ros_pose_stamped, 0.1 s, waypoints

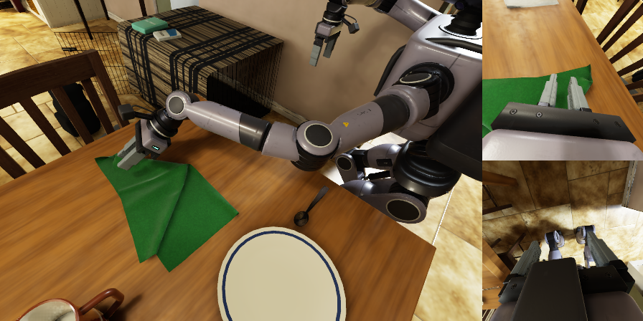R 403 18 889, 0 0 -100, 0 -100 0, 94. L 491 787 833, 38 66 -64, 88 -48 2, 24. Camera 39 888 1278, 42 -51 -75, -73 -68 6
right_pose: {position: {x: 0.4029, y: 0.0178, z: 0.8887}, orientation: {x: -1.000, y: 0.000, z: 0.000, w: 0.000}}
right_gripper: {position: 0.0940}
left_pose: {position: {x: 0.4909, y: 0.7865, z: 0.8328}, orientation: {x: -0.779, y: -0.464, z: -0.367, w: 0.207}}
left_gripper: {position: 0.0239}

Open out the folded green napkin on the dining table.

right_pose: {position: {x: 0.4028, y: 0.0178, z: 0.8887}, orientation: {x: -1.000, y: 0.000, z: 0.000, w: 0.000}}
left_pose: {position: {x: 0.4182, y: 0.8034, z: 0.8337}, orientation: {x: -0.768, y: -0.527, z: -0.306, w: 0.199}}
